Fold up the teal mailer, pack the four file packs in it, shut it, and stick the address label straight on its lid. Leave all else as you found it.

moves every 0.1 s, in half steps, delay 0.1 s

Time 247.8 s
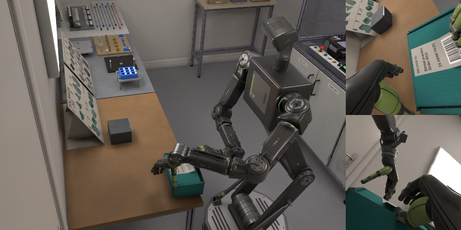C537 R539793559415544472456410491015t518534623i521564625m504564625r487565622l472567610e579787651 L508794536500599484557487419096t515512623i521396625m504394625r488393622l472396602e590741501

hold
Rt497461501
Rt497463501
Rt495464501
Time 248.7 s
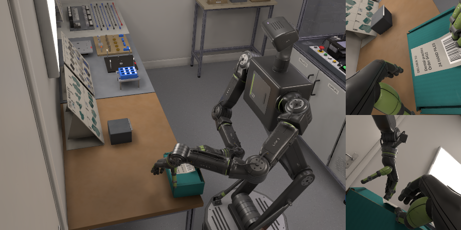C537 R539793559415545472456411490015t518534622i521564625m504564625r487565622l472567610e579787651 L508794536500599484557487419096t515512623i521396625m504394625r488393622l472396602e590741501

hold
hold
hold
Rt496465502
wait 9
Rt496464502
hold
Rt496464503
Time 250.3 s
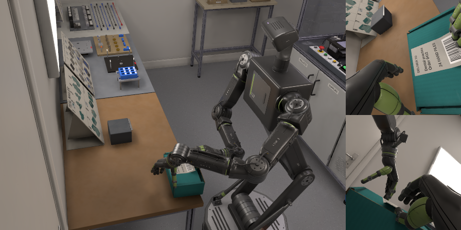C537 R539793559415545472456411490016t518534621i521564625m504564625r487565622l472567610e579787651 L508794536500599484557487419096t515512623i521396625m504394625r488393622l472396602e590741501

hold
hold
Rt495464502
hold
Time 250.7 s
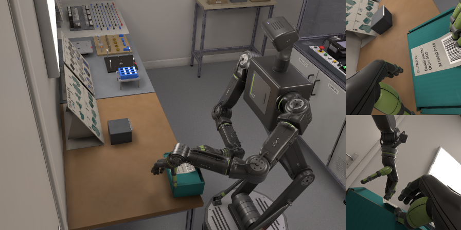C537 R539793559415544472456411491016t518533622i521564625m504564625r487565622l472567610e579787651 L508794536500599484557487419096t515512623i521396625m504394625r488393622l472396602e590741501

Rt495470502i500501500m500501500r500501500l500501500 L501498503
R497518505t496488503i500499500m499500500 L517480506500502500500
R496512507t497499501i500496499m500498500 L540456512500504500500
R496504507t498505499i500492498m500496499 L569458518500508500500
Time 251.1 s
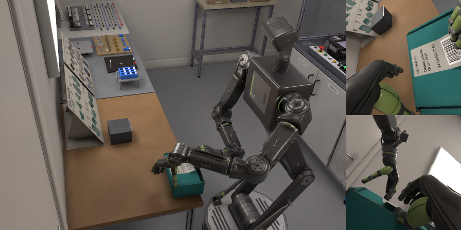C537 R539794559415545472456411490014t518535622i521564625m504565625r487566622l472568610e579787651 L510791536500599484556487418096t515512623i521396625m504394625r488393622l472396602e593740498

R498494506t496491502i500502500m500501500 L590482527500510500500
R500492504t496488503 L573496523500508500500
Rt498490503 L533498512
Rt499492502
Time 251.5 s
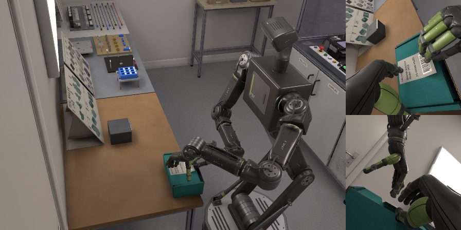C537 R539793559415545473456411489016t516533623i521564625m504565625r487566622l472568610e579787651 L525787540498599484551487415096t515512623i521396625m504394625r488393622l472396602e602740492

Rt499492502
hold
Rt498490502
R501502503
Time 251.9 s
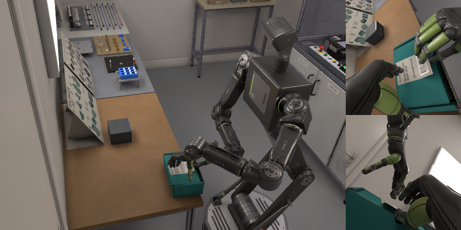C537 R538793559415545473456411489018t516532624i521565625m504565625r487566622l472568610e579787651 L525787540499599484551487415096t515512623i521396625m504394625r488393622l472396602e602740492

Rt498489501 L504496505
L506494506
Rt498488501 L504496505
Rt498488502
hold
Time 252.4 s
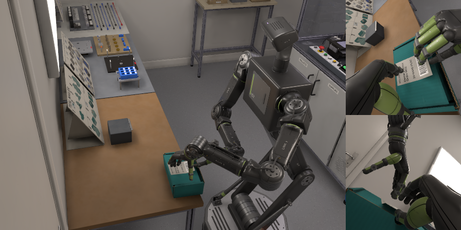C537 R538792559415545473456411489020t515530624i521565625m504565625r487566622l472568610e579787651 L526787541499599484551487415096t515512623i521396625m504394625r488393622l472396602e602740492

Rt498488502
Rt498487502 L504500505
L517510511
Rt497486502 L531520515
L524522511
